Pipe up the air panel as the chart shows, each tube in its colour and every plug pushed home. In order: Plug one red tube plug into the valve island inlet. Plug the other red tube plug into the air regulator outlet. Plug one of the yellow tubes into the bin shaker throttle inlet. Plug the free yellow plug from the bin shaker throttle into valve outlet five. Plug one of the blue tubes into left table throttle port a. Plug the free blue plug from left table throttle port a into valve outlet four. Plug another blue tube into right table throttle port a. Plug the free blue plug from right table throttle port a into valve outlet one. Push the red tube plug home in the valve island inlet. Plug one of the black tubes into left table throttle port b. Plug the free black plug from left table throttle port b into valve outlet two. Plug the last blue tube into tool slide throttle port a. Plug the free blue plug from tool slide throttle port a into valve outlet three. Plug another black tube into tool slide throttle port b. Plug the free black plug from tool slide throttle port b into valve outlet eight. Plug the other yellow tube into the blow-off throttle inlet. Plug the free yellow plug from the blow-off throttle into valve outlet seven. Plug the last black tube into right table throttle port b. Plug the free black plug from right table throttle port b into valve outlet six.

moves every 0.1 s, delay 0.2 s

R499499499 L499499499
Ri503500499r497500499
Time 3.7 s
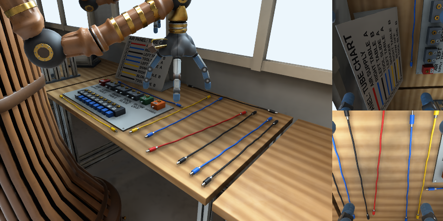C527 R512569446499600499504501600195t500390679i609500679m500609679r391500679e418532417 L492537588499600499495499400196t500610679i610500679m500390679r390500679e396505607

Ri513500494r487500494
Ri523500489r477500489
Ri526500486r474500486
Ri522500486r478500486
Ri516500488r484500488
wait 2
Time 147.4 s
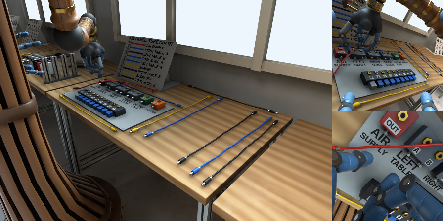C527 R401598576500600502571501429069t500455679i474500614m500544679r512500657e415532472 L337564544598498518504405468196t500610679i610500679m500391679r391500679e287495455

R498493498500482500500
R498495498500482500500
R497496498500482500500
R497496498500482500500
R497495498500482500500
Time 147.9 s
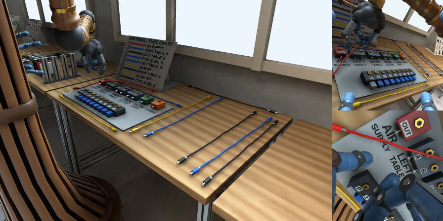C527 R400594575500600501591501458070t500455679i474500614m500544679r512500657e415532472 L337564544598498518504405468196t500610679i610500679m500391679r391500679e287495455

R497495498500482500500
R497496498500482500500
R498497497500482500500
R498498497500483500500
R498499498500487500500
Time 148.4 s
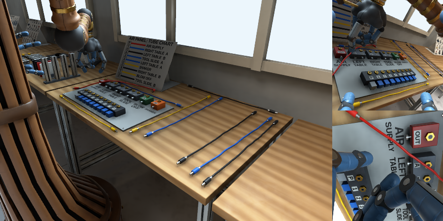C527 R398592574500600501600500491070t500455679i474500614m500544679r512500657e416532472 L337564544598498518504405468196t500610679i610500679m500391679r391500679e287495455

R499499499500491500500
hold
R500499500500499500500
hold
R501500499
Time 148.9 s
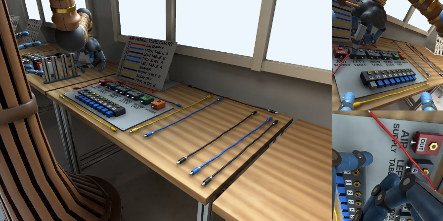C527 R397592574500600501600500509070t500455679i474500614m500544679r512500657e416532472 L337564543598498518504405468196t500610679i610500679m500391679r391500679e287495455

hold
hold
Rt500496501i504500512m500505501r496500504
Rt500479505i536500553m500521505r459500525
Rt500459505i608500571m500541505r395500527
Rt500449500i657500540m500550500r365500503
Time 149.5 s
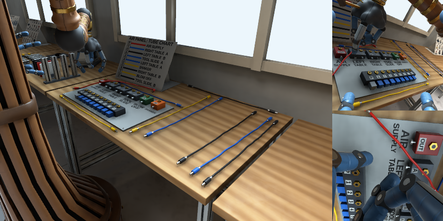C527 R397592574500600501600500509071t500454679i475500615m500545679r511500658e416532472 L337564543598498518504405468196t500610679i610500679m500391679r391500679e287495455

Rt500459496m500547495r388500483
Rt500475495i576500478
Rt500487497i526500485r476500485
Rt500492498i513500490r488500491
Ri511500491r490500491
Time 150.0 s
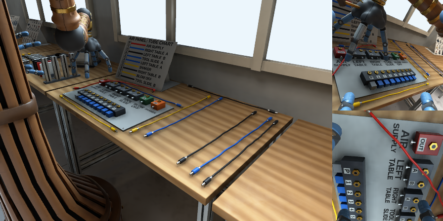C527 R397592574500600501600500509189t500396680i629500671m500605680r369500670e416532472 L337564544598498518504405468196t500610679i610500679m500391679r391500679e287495455

Rt500499499i509500492
Rt500503500m500499500
R499499500500498500500t500509500m500494500
R498500500500495500500t500513500m500488500
R496500501500491500500t500512500m500488500
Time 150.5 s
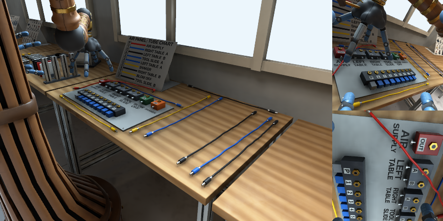C527 R397592574500600501600500509195t500389678i645500658m500609679r359500662e416532472 L337564544598498518504405468196t500610679i610500679m500391679r391500679e287495455

R494500501500488500500t500509500m500489500
R493501502500487500500t500506500m500489500
R493502502500487500500t500505500m500488500
R493502503500486501500t500505500m500488500
R492502502500486501500t500507500m500488500
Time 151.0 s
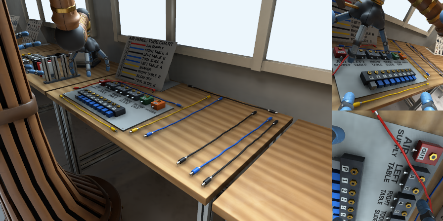C527 R394592574500600500596500527167t500406679i646500657m500593679r359500662e415532473 L337564544598498518504405468196t500610679i610500679m500391679r391500679e287495455

R492502502500487500500t500508500m500488500
R492503502500487500500t500508500m500488500
R492504502500486500500t500508500m500488500
R492504501500486500500t500508500m500488500
R492504501500487500500t500508500m500488500
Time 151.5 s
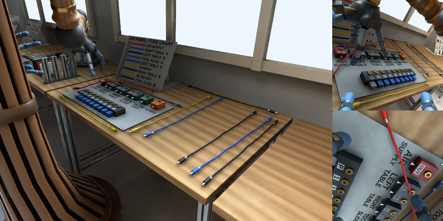C527 R390594576500600500586500551139t500416679i646500657m500575679r359500662e415531476 L337564543598498518504405468196t500610679i610500679m500391679r391500679e287495455

R492504501500487501500t500509500m500488500
R491505502500487501500t500508500m500488500
R491505502501487500500t500511500m500488500
R492506502501487500500t500512500m500488499
R492507501500486500500t500512500m500488494
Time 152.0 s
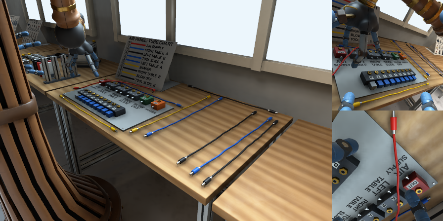C527 R385597577499600499570501571109t500429679i646500657m500557679r359500662e414530478 L337564543598498518504405468196t500610679i610500679m500391679r391500679e287495455

R491508501500486500500t500512500m500488490e494498504
R491509502500487500500t500512500m500489487
R490510503500487500500t500512498m500488489
R489513503500487501500t500512493m500489493
R490516503501486501500t500511489m500489497
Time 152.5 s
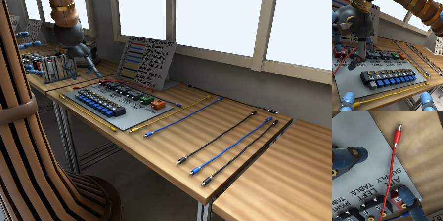C527 R380601579500600499549501587071t500447679i646500657m500538670r359500662e412529480 L337564544598498518504405468196t500610679i610500679m500391679r391500679e287495455

R492517502501486500500t500510488m500490499
R494517501500489500500t500512491m500495500
R497516500500493501500t500510495m500495500
R499515499501496501500t500508498m500495500
R501515499t500505499
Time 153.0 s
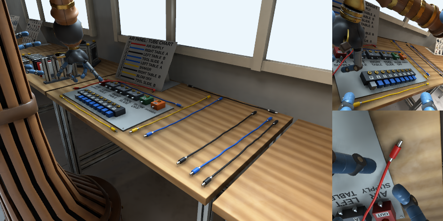C527 R375610580500600499527501596039t500465665i646500657m500524663r359500662e410527484 L337564543598498518504405468196t500610679i610500679m500391679r391500679e287495455

R501514499t500504499
R501510499t500504500
R501506499t500506500
Rt500505500
Rt500501499i500500501m500498499r495500495
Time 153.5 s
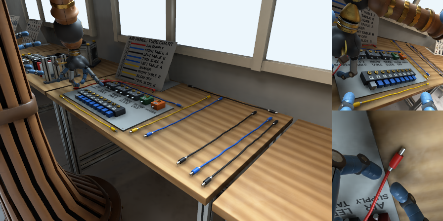C527 R375618580500600500523500597024t500475663i646500657m500519663r359500662e410527485 L337564543598498518504405468196t500610679i610500679m500391679r391500679e287495455

Rt500502497i496500504m500494496r497500497
Rt500502500i500500501m500501500
R500500499t500502501m500502501r494500495
R500502500
R500503500
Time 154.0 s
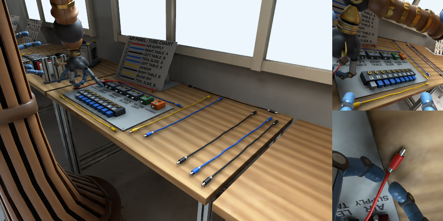C527 R375618580500600500523500597015t500480661i645500659m500516661r361500663e410527485 L337564543598498518504405468196t500610679i610500679m500391679r391500679e287495455

R501504500
R501505500
R501506499
R501505499
R500503499
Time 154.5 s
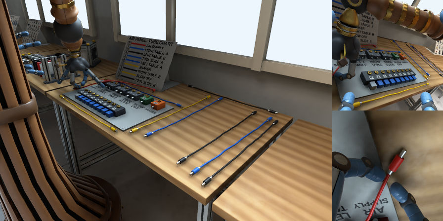C527 R375620581500600500523500597018t500481663i645500659m500519663r354500658e410526486 L337564544598498518504405468196t500610679i610500679m500391679r391500679e287495455

R500501500
hold
hold
hold
R500501499
R500502499
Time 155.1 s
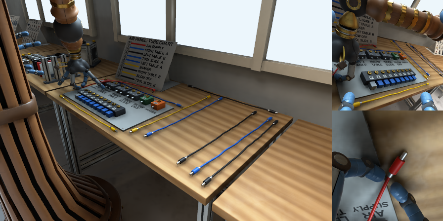C527 R375622580500600500523500597018t500481663i645500659m500519663r354500658e410526486 L337564543598498518504405468196t500610679i610500679m500391679r391500679e287495455

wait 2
R501501500
R501502500
hold
R501502499
hold
Rt500499502
R501502500t500498502
hold
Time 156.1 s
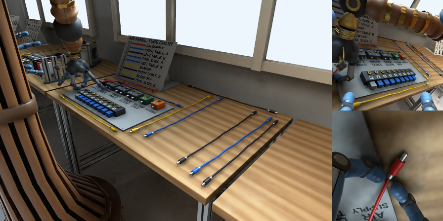C527 R375623580499600500523501597017t500482662i645500659m500519663r354500658e410526486 L337564543598498518504405468196t500610679i610500679m500391679r391500679e287495455

Rt500498503
hold
Rt500501502m500497500
Rt500504501m500495500
Rm500495500
R501502499t500504501m500495500
Rt500503502m500495500
Rt500503502m500495500
Rt500503501m500494499
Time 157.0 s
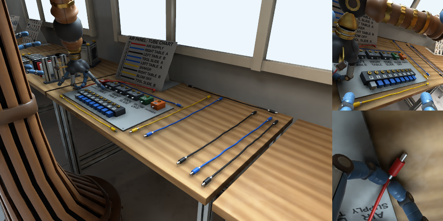C527 R375623580499600500523501597008t500487661i645500659m500514663r354500658e410526487 L337564543598498518504405468196t500610679i610500679m500391679r391500679e287495455

Rt500498501m500494499
Rt500499501m500498499
Rt500502499i500500499m500495496r501500501
Rt500504499i496500503m500494495r505500505
Ri493500506r509500507
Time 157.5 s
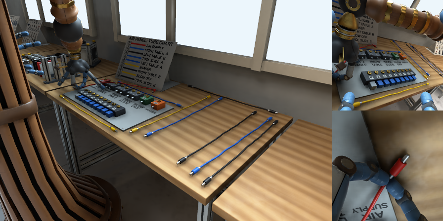C527 R375623581499600500523500597001t500489662i645500659m500510664r354500658e410526487 L337564543598498518504405468196t500610679i610500679m500391679r391500679e287495455

Ri494500505r509500507
R501501499i496500503r508500506
Ri497500502r508500506
Ri497500502r508500506
Ri497500502r508500506
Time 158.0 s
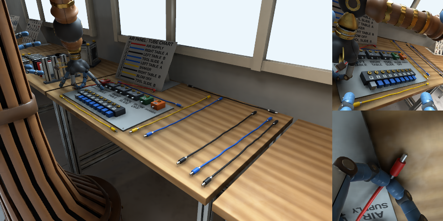C527 R375623581500600500523500597000t500491662i635500667m500510664r361500663e410526487 L337564543598498518504405468196t500610679i610500679m500391679r391500679e287495455

Ri496500502
Rr508500506
R500501499500500501500i496500502
Ri494500504
Ri493500504m500493495r506500504
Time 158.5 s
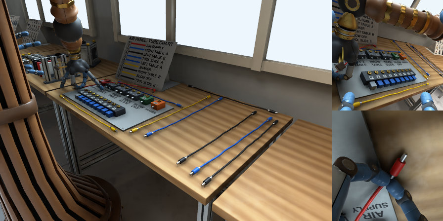C527 R375623581501600500523500597000t500491662i630500670m500510664r363500665e409526487 L337564543598498518504405468196t500610679i610500679m500391679r391500679e287495455

hold
Ri495500503
Ri495500503r507500505
R501500499i494500503r508500505
R501498499i495500502
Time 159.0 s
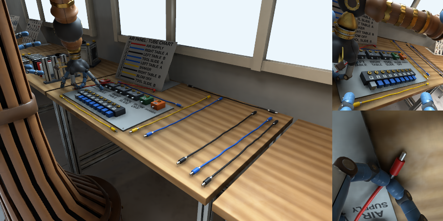C527 R375623581500600500523500597000t500491662i628500671m500510664r363500665e409526487 L337564543598498518504405468196t500610679i610500679m500391679r391500679e287495455

R501496499i496500502
R501494499i497500502r508500505
R500492499i499500501m500494496r508500505
R500492499t500501499i502500499m500495496r505500503
R501494499i505500497r499500499
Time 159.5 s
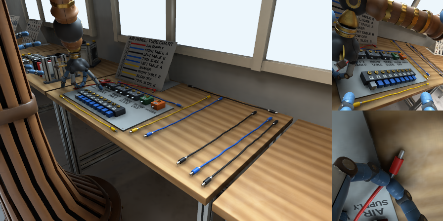C527 R375621581500600500523500597000t500491662i623500674m500510664r371500670e410526486 L337564544598498518504405468196t500610679i610500679m500391679r391500679e287495455

R501496499i507500496r496500497
Ri506500496m500496497r495500497
Ri505500497r496500498
hold
Rr499500499
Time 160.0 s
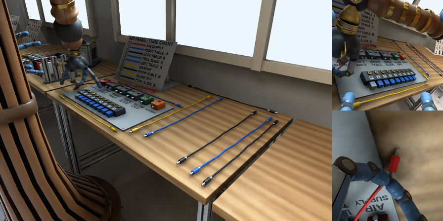C527 R375618581500600500523500597000t500491662i628500671m500509664r372500670e410527485 L337564543598498518504405468196t500610679i610500679m500391679r391500679e287495455

hold
R501498499
R501495499
R501493499r499500500
R500492499
R500491500
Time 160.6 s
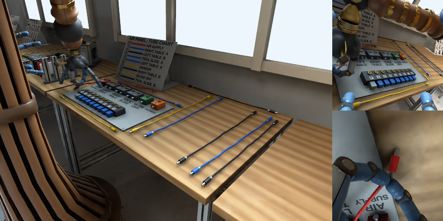C527 R375617580500600500523500597000t500491662i631500669m500509664r369500669e410527485 L337564544598498518504405468196t500610679i610500679m500391679r391500679e287495455

R500490499
R500489499
R501489499
R501488498
R501487497
